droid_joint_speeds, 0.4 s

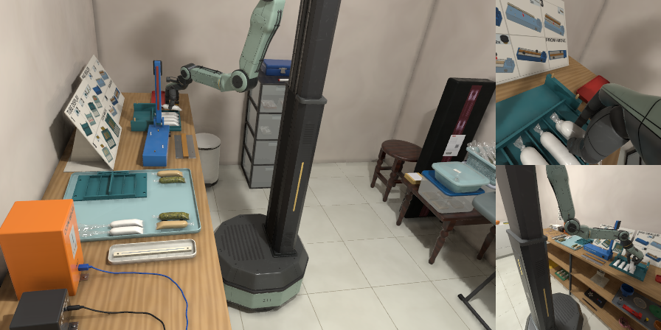R joints 47 9 80 -8 -50 30, 478 -422 87, 19 5 -98, 32 -95 2, 8, tips 20 37 148, 21 75 150, 9 54 76, -13 52 68. Torso joints 832. Base. Camera 475 1508 836, -21 -84 -50, -98 18 9

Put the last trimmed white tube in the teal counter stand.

[-0.06, 0.50, -0.82, -0.57, 0.04, 1.01, 1.00, 0.000, 0.000, 0.000, 0.000, 0.000, 0.000, 0.000, 0.000, 0.000, 0.000, 0.000, 0.000, 0.000, 0.000, 0.000, 0.000]
